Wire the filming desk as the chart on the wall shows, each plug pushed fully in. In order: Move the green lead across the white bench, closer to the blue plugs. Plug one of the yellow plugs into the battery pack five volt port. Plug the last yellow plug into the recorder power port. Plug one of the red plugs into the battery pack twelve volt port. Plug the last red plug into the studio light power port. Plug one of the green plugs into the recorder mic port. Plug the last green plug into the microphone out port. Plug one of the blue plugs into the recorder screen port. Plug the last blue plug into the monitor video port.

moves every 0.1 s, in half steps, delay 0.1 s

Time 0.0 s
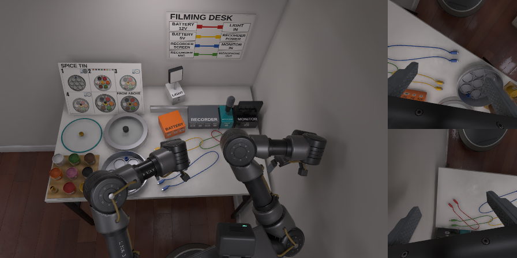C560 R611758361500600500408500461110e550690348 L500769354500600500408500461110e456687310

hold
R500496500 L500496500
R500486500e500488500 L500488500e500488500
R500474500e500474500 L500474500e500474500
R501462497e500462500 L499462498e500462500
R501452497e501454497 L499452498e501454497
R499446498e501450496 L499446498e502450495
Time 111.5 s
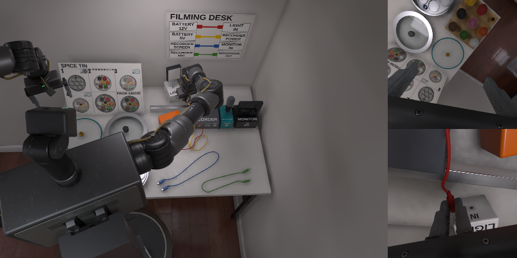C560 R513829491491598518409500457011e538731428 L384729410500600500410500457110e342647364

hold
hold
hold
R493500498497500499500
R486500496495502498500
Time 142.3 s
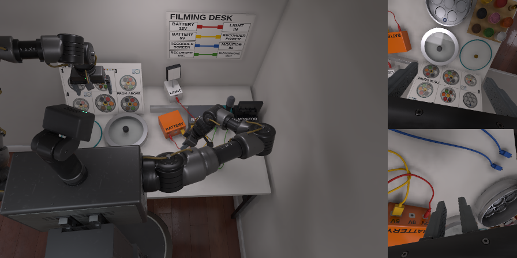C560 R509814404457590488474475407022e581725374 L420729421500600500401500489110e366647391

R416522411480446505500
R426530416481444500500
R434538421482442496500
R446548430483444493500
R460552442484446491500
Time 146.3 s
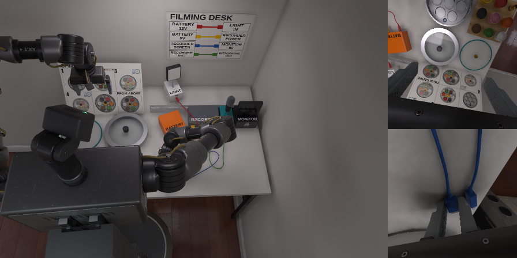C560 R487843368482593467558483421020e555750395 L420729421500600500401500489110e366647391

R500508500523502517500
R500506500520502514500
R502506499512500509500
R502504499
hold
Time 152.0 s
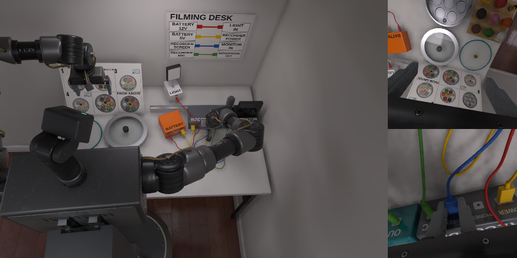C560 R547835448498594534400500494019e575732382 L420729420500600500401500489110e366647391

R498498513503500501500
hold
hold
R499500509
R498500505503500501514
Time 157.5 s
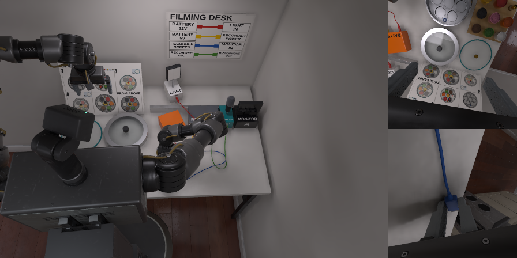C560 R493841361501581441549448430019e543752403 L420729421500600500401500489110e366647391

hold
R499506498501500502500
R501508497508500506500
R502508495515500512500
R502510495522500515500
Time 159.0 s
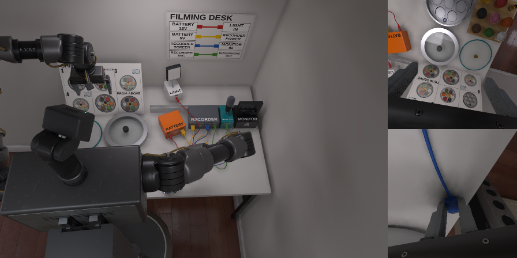C560 R494843359472594480558500418020e569749379 L420729421500600500401500489110e366647391

hold
R502504499500500500490
R502500499500500500490
R506484504496504501490
R512460511494510502500
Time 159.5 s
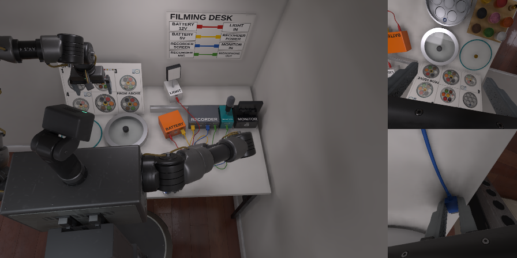C560 R494842359472594480557500418019e570748379 L420729421500600500401500489110e366647391

R523430524491518505500e538434489
R535412534488526508500e555412470
R548406547488532508500e561402451
R557412554490536508500
R569422565493542509500
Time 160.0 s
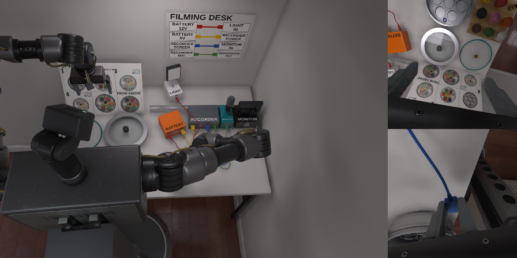C560 R504821369461590480536495407019e583727369 L420729421500600500401500489110e366647391

R579434568493544509500
R585448574494546506500
R589458579498548505500
R592470582499548504500
R597478582501548502500
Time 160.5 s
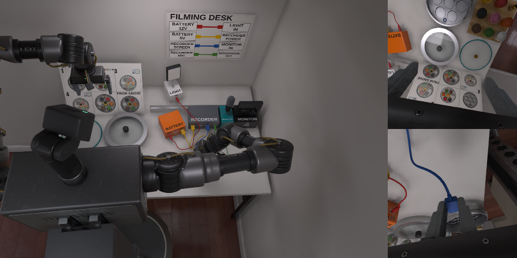C560 R526808388450587495496492400019e591712350 L420729421500600500401500489110e366647391

R599488584502550499500
R599494582502550499500
R600500579501550497500
R602506579501550496500
R604512578500552494500
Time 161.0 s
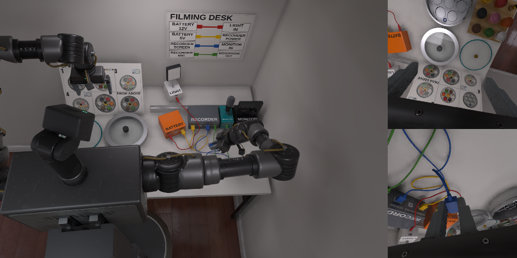C560 R550806407453587515457493410019e592710345 L420729421500600500401500489110e365647391

R604518578502552493500
R603526576501554491500
R602534572499554492500
R602544572497556491500
R597552570494556489500
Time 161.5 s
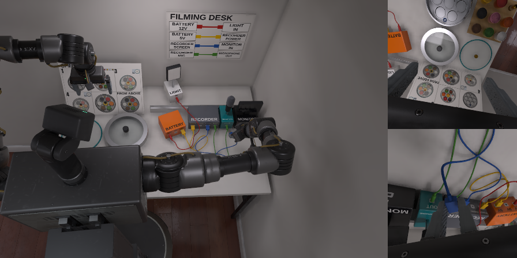C560 R577813427470589534420495440019e591713351 L420729421500600500401500489110e365647391

R593562567492556490500e475540573
R585568559492554490500
R569566550493546492500
R551562535492540494500
R533548522494530494500
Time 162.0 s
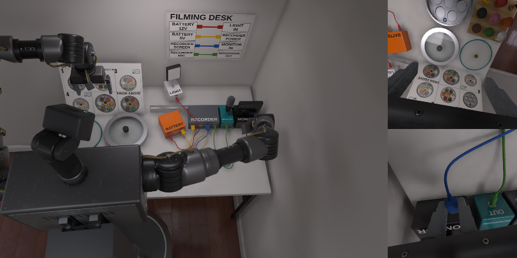C560 R600830443493593536401498485019e582727372 L420729421500600500401500489110e366647391

R519534512496520495500
R508520506497510497500
hold
hold
hold
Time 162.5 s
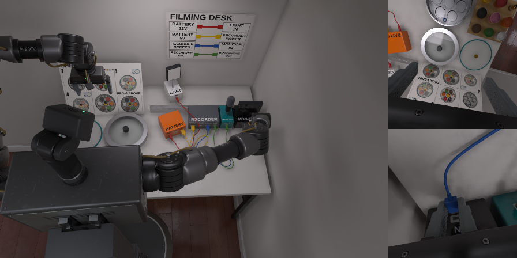C560 R603835444498594534400500494019e579731376 L420729421500600500401500489110e366647391

hold
R498498507501500502500
R498498513
R497498516501498502500
R499498515
R499500515
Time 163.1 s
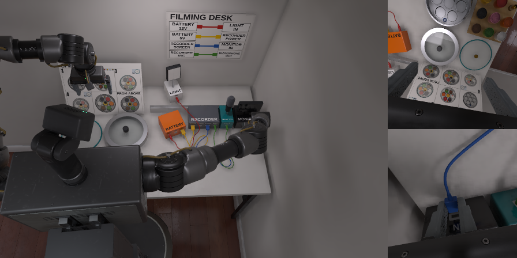C560 R603835447497594534400499494019e577732378 L420729421500600500401500489110e366647391

R498500513
R500498511
R498498511
R499500509
R499504509
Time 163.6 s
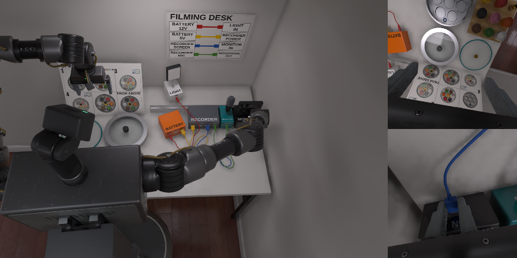C560 R603835449497594533400499494019e575734382 L421729421500600500401500489110e366647391

R498504511
R497504516
R497504520
R497504522
hold
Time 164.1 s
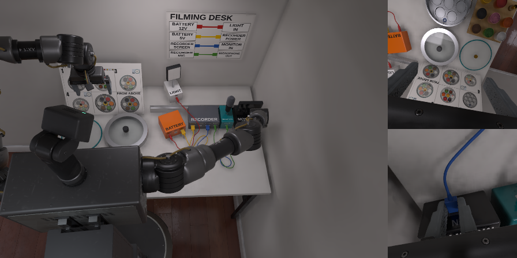C560 R603835451497594533400499494019e572735384 L420729420500600500401500489110e366647391

hold
R498500511
R498498511
hold
hold
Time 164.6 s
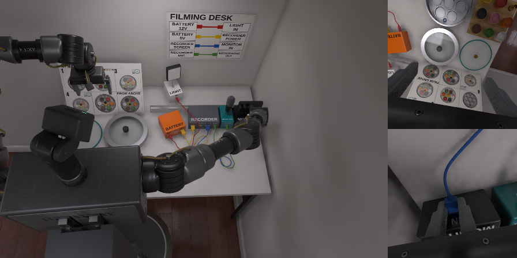C560 R603835451497594533400499494019e572735384 L420729421500600500401500489110e366647391

hold
hold
R496498508
R495498504503500501515
R495498504503500501510
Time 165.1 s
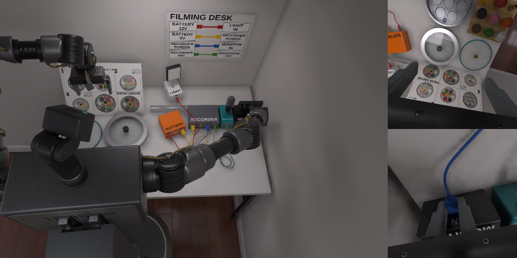C560 R603835451497594533400499494019e573735384 L421729421500600500401500489110e366647391

R495498504
hold
R499496496
R501478491500498500500
R498458484499494498531
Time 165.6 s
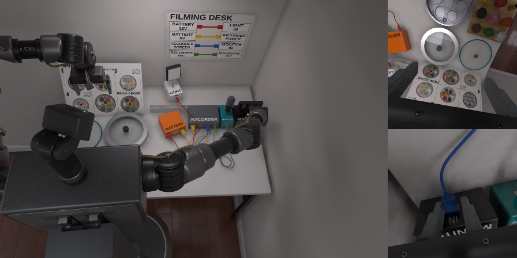C560 R602834452497594534400499494029e574733383 L420729421500600500401500489110e365647391

R485440465499482498500
R469432443497468499500
R454434419497458499500
R445448405496456499500
R446464407496458499500
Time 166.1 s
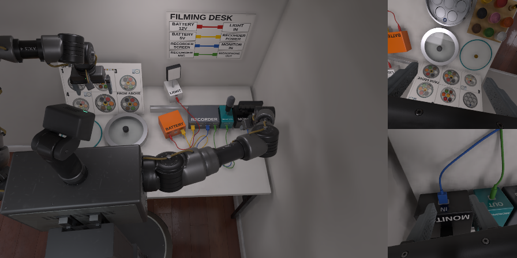C560 R595819438491595531404501470060e587718363 L420729421500600500401500489110e366647391

R455476420496462499500
R467488444496472501500
R477494459498482501500
R486498479498490501500
hold
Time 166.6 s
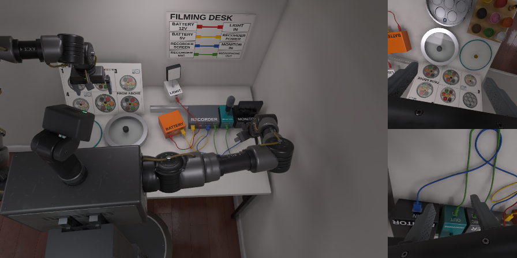C560 R587814422485595526415501448060e591713353 L420729421500600500401500489110e366647391

hold
hold
hold
hold
hold
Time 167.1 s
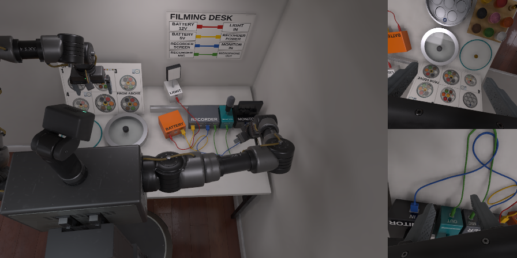C560 R586814421484596525416500446060e591713352 L420729421500600500401500489110e366647391

hold
hold
hold
hold
hold
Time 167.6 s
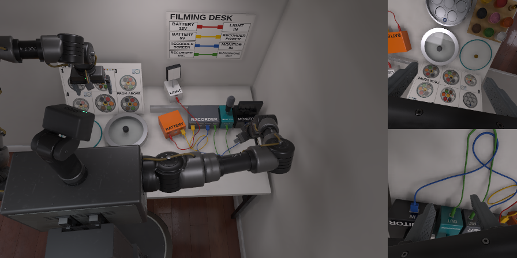C560 R586814421484596525416500446060e591713352 L420729421500600500401500489110e366647391

done
